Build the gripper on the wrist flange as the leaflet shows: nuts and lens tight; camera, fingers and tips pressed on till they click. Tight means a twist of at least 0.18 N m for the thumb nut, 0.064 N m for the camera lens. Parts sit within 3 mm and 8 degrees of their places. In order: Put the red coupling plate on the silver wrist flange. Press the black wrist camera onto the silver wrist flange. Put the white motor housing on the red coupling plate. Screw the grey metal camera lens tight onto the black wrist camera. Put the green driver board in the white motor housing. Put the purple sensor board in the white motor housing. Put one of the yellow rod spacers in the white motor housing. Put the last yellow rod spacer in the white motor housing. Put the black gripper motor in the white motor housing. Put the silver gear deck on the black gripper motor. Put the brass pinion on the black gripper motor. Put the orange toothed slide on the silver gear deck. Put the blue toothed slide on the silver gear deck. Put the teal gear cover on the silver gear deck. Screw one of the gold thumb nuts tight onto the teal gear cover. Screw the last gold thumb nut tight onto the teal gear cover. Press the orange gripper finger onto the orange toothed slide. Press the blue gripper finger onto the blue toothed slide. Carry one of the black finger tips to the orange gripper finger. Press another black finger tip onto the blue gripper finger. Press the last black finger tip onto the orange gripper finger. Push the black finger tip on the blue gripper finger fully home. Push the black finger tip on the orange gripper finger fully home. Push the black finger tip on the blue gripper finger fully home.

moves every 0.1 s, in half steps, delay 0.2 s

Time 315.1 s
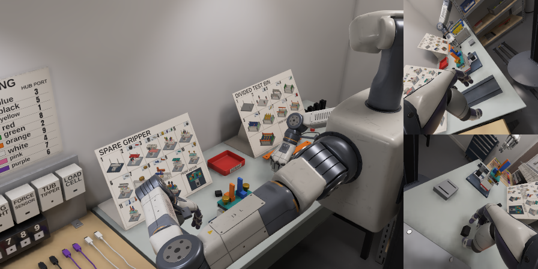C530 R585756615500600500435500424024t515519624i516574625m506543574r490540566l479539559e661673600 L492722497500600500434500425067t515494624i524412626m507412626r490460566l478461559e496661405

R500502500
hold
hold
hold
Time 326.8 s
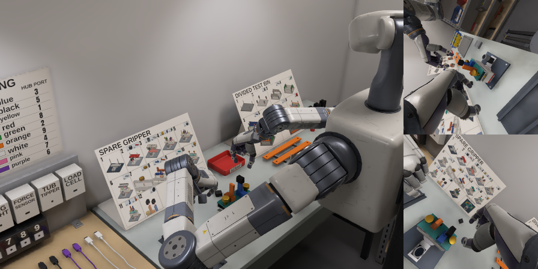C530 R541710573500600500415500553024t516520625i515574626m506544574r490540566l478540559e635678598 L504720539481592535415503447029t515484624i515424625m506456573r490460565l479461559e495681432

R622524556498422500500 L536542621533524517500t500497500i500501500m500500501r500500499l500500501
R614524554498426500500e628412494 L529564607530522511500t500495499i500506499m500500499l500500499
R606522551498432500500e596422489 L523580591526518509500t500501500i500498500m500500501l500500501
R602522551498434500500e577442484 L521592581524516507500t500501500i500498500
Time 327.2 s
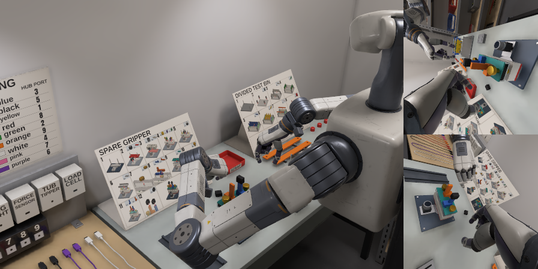C530 R565715583501600501400501505024t515520625i515574626m506544574r490540566l478540559e669665602 L512724566477579557407500463023t515480624i515428625m506456573r490460566l479461559e500690451

R602522549498434500500 L521596579524516507500r500500501
R599520547498436502500 L522594577524516507500
R581516539498446502500 L518578565520512505500
R557512528498462500500 L513560546514508504500
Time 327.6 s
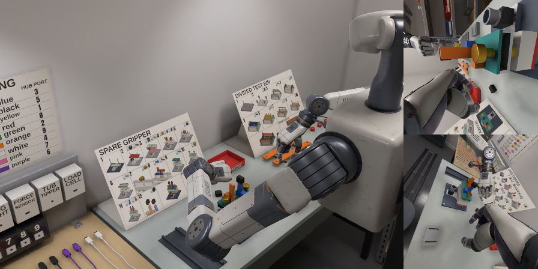C530 R584719592501600501408501462024t515520625i515574626m507544574r490540566l478540559e685653599 L517739583481568571403500475025t515481624i515426625m506456574r490460566l479461560e510697465

R530506513498478500500 L505536524508504502500
L502518508
hold
L500502498
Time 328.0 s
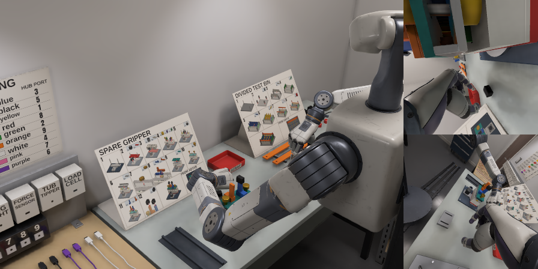C530 R597722598499600500422500438024t515520625i515574626m507544574r490540566l478540559e689651597 L520750594485559579402500481025t515481624i515426625m506456574r490460566l479461560e519701476

hold
hold
hold
hold
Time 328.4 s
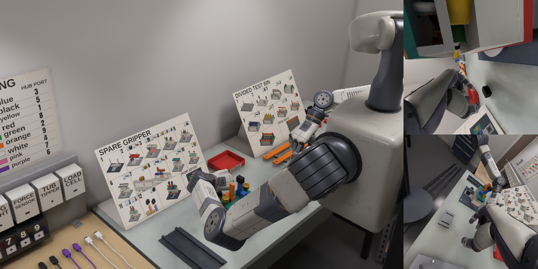C530 R597721598500600500422499437024t515520625i515574626m506544574r490540566l478540559e689651597 L520751594485559579402500481025t515481624i515426625m506456574r490460566l479461560e520701477

R478508499498504498500t500499500 L494482486496498500500
R452518498494510496500 L489462468490494498500
R412534497490516494500 L482432439482488495500
R382542496486522494500 L477412419478484493500
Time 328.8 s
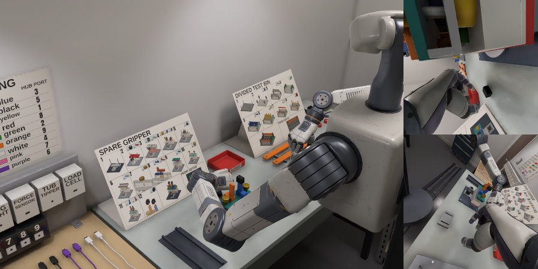C530 R595722598500600499421500438024t515520625i515574626m507544574r490540566l478540559e689651597 L520749592484560578402500480025t515481624i515426625m506456574r490460566l479461560e519701476

R362550496484526493500e377564524 L471400403474480491500
R358550495484526493500e371556516 L469404395470478489500
R358552495484526491500 L468416385468476487500
R356552495484528491500 L464432375466476485500
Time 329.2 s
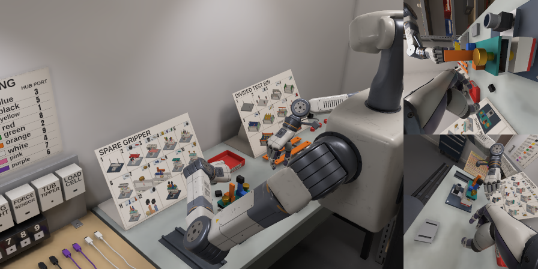C530 R573730597504599489413498450025t515519625i515574626m506544574r490540566l478540559e671662602 L515733577479571567405500470025t515481624i515426625m506456574r490460566l479461560e507696461

R358552495484528493500 L460458369467474481500e459448403
R356552495486528494500 L458480363465474477500
R360552497486526494500 L456494361467472475500
R364548498486526494500 L455496358467472475500
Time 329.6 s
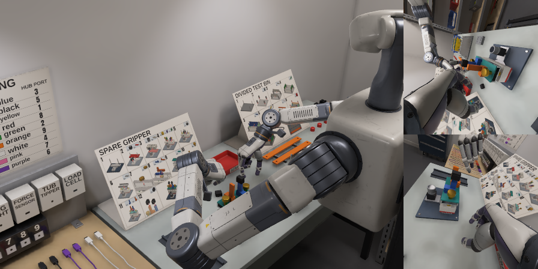C530 R546740596506597477406498466025t515519625i515574626m506544574r490540566l478540559e645672602 L508722552477586546411501454025t515481624i515426625m506456574r490460566l479461560e498687443

R390540498488522496500 L455496358467472473500
R422528497492516496500 L455496358467472473500
R460518501 L456498363467474475500
R484510501 L458498367467474477500
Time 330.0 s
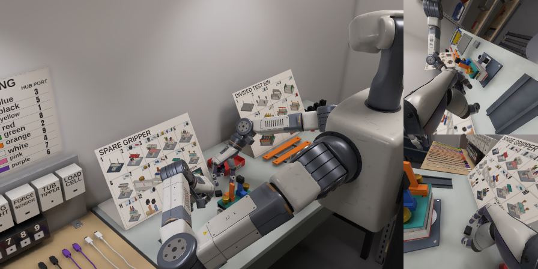C530 R523749595507594466402500481025t515519625i515574626m506544574r490540566l478540559e617678593 L500722525486596523421503438025t515481624i515426625m506456574r490460566l479461560e495676423

L467498395475480481500
R502502502 L476498425482484485500
L487500462490492492500
hold
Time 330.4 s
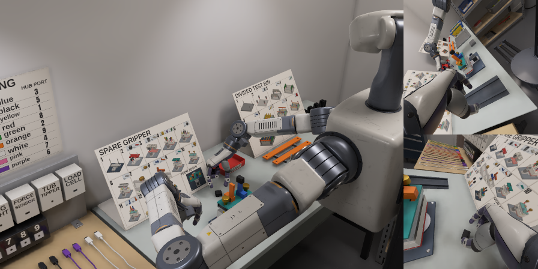C530 R519750595506594466401501483025t515519625i515574626m506544574r490540566l478540559e610679589 L493722501498600503432501426025t515481624i515426625m506456574r490460566l479461560e496664407

hold
hold
L500500500
hold
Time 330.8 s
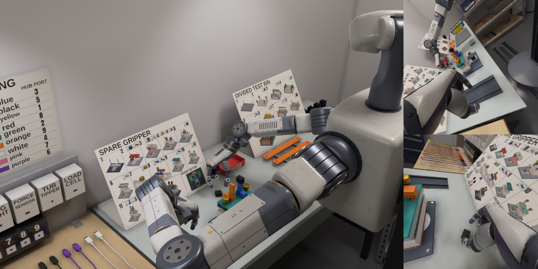C530 R519750595506594466401501483025t515519625i515574626m506544574r490540566l478540559e610679589 L492722498500600500434500425025t515481624i515426625m506456574r490460566l479461560e496661405

hold
R500514500
R500530502500498500500
R500546500
R498546500
R500538500
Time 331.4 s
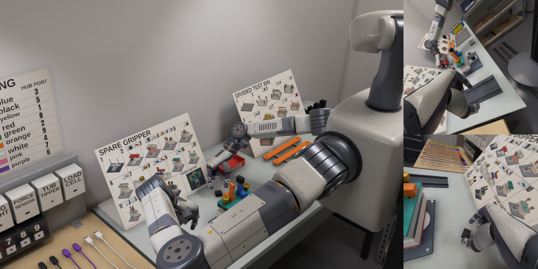C530 R519753595506594466401501483025t515519625i515574626m506544574r490540566l478540559e609680587 L492722498500600500434500425025t515481624i515426625m506456574r490460566l479461560e496661405

R500522500
hold
hold
Rt499500499
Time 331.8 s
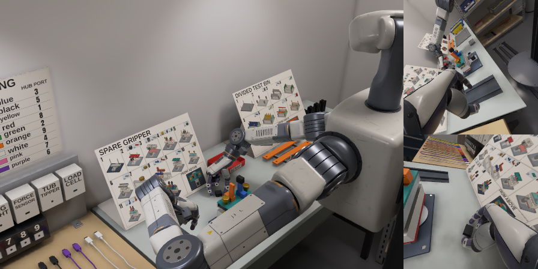C530 R519760595507594466402500482025t515519625i515574626m506544574r490540566l478540559e603681582 L492722497500600500434500425025t515481624i515426625m506456574r490460566l479461560e496661405

Ri500501500
hold
Rt500505500i500495500
Rt500504500
Rt500504500
